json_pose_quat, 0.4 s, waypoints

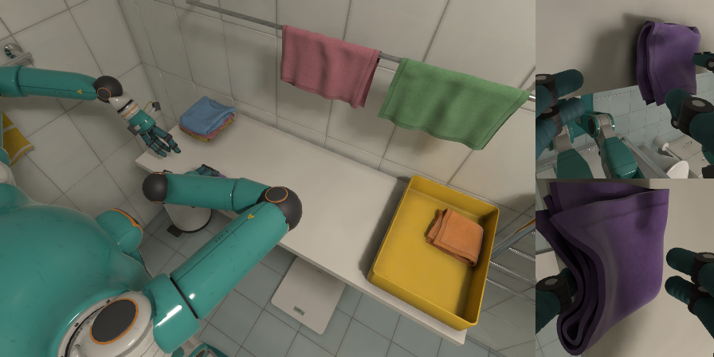R 429 26 917, 63 10 -77, 77 2 63, 60, tips 0 -39 145, 12 38 147, -12 38 147. L 439 181 976, 15 -54 -83, 5 -83 55, 59, tips 0 39 145, 12 -38 147, -12 -37 147. Base. Camera 101 -459 1667, 48 37 -79, 58 -81 -2
{"right": {"position": [0.429, 0.026, 0.917], "rotation": [0.205, 0.647, 0.684, 0.269], "gripper": 0.060, "thumb": [0.000, -0.039, 0.145], "index": [0.012, 0.038, 0.147], "middle": [-0.012, 0.038, 0.147]}, "left": {"position": [0.439, 0.181, 0.976], "rotation": [0.287, 0.955, 0.044, 0.065], "gripper": 0.059, "thumb": [0.000, 0.039, 0.145], "index": [0.012, -0.038, 0.147], "middle": [-0.012, -0.037, 0.147]}, "base": [0.000, 0.000, 0.000]}

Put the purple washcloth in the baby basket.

{"right": {"position": [0.422, 0.026, 0.912], "gripper": 0.040, "thumb": [0.000, -0.028, 0.146], "index": [0.012, 0.026, 0.147], "middle": [-0.012, 0.027, 0.147]}, "left": {"gripper": 0.060, "middle": [-0.012, -0.038, 0.147]}}
